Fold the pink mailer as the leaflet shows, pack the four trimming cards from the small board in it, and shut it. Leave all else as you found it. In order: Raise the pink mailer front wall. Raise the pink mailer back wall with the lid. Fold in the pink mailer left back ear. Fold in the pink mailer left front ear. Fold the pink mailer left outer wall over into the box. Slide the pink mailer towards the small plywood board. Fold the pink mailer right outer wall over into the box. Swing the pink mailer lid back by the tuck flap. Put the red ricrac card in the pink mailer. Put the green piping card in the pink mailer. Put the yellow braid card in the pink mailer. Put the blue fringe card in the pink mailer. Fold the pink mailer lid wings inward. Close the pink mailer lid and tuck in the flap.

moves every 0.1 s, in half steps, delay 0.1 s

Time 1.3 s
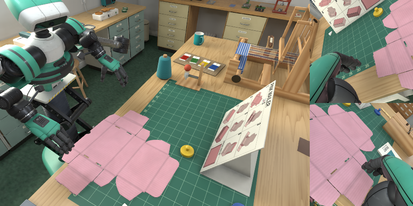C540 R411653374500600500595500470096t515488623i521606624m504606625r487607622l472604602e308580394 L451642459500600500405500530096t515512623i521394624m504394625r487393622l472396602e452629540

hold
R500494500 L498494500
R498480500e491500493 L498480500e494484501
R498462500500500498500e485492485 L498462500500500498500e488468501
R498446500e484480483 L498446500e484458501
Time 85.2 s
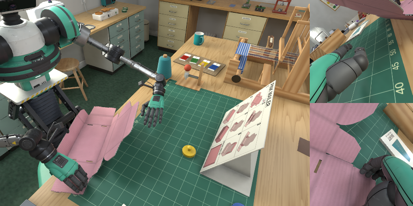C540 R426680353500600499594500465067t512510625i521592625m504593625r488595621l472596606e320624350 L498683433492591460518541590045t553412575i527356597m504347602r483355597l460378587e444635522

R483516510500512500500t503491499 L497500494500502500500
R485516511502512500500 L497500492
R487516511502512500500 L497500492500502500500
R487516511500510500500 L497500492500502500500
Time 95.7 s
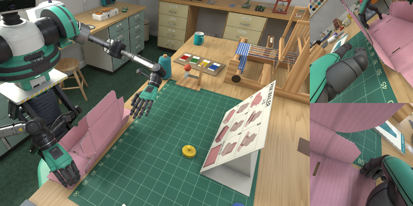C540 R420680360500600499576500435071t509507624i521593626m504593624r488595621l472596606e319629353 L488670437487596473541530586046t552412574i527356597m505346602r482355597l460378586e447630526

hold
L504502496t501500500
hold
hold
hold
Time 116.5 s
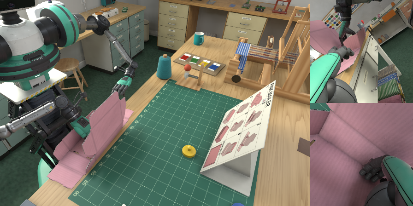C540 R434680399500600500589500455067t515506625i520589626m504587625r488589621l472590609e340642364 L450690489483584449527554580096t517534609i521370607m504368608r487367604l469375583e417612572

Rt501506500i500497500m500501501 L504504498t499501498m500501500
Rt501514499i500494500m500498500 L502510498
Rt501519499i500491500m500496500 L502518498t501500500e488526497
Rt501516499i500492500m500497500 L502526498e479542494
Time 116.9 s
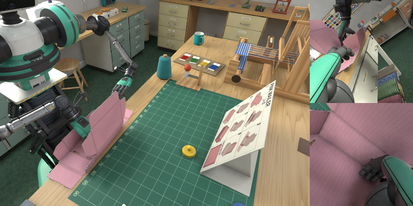C540 R434680399500600500589500455065t515507625i520588625m504586625r488589621l472590609e340642364 L450691489483584449527554580096t515536606i521371607m504370608r487369605l469375583e417613572

Rt501511499i501494500m500498500 L502534500e475550490
Rt501505500i501496500m500499500 L502536498
Rt501501500i501497500m500500501 L500538498
Rt500500501i501498501m500501501 L499536494
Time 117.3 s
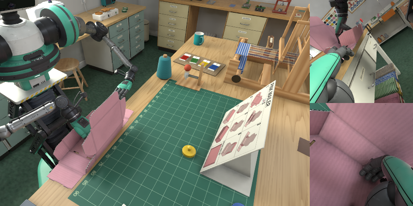C540 R434680399500600500589500455061t515511624i520588625m504586624r488589621l472590609e340642364 L450697489483584449527554580096t515536606i521371607m504370608r487369605l469375583e413621570

Rt500499501 L497534488
Rt500498501i501499501 L496528482
Rt500497500i501499500 L494522476
L491514471
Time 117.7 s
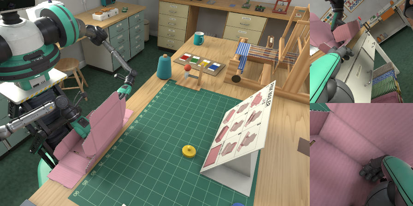C540 R434680399500600501589500455061t515511625i520587626m504586625r488589621l472590609e340642364 L449704486483584449527554580096t515536606i521371607m504370608r487369605l469375583e413627567

Ri501500500 L489508467
Rm500502501 L489506465
Rt500497500 L489500467
L494486474
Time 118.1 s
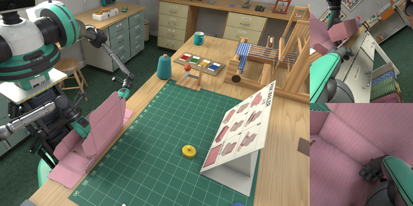C540 R434680399500600500589500455061t515510624i520587625m504586625r488589621l472590609e340642364 L446706480483585449527553580096t515536606i521371607m504370608r487369605l469375583e412630565

L499472484
L503466490
Rt500496500 L505466493
L512466497
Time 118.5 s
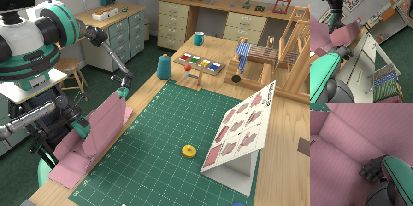C540 R434680399500600500589500455061t515510624i520587625m504586625r488589621l472590609e340642364 L445700477483585449527553580096t515536606i521371607m504370608r487369605l469375583e412629566

L516468499500502502500
L518468496500504502500
L517468492e518482502
L519468488500502500500m498499500
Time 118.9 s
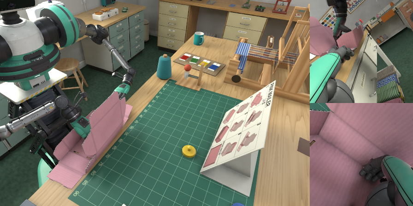C540 R434680399500600500589500455061t515510624i520587625m504586625r488589621l472590609e340642364 L448694476482585450529553580096t515536606i521371607m506371608r487369605l469375583e414625568

L519468484m496499500
L518468480
L514470481500500502500m497498499
L512472481m498498499
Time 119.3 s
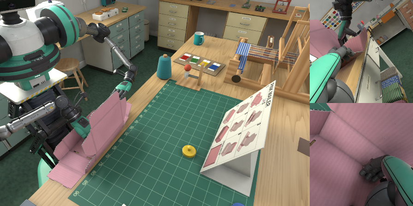C540 R434680399500600500589500455061t515511624i520588625m504586625r488589621l472590609e340642364 L451687474482585450529553579096t515536606i521371607m503370609r487369605l469375583e417622568

L512470481502502500500m499498499
L512470481504502500500
L512470479506502497500
L510470477508502497500
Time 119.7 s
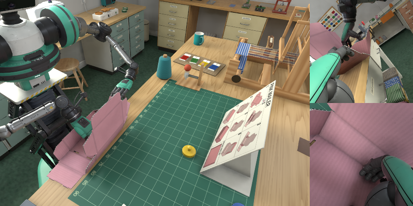C540 R434680399500600500589500455061t515511624i520588625m504586625r488589621l472590609e340642364 L453681470482586452531552580096t515536606i521371607m503370609r487369605l469375583e420621567

L508470477508502497500m501499499
L506472477508502497500e522478496
L506472475508500497500
L504472474508500497500
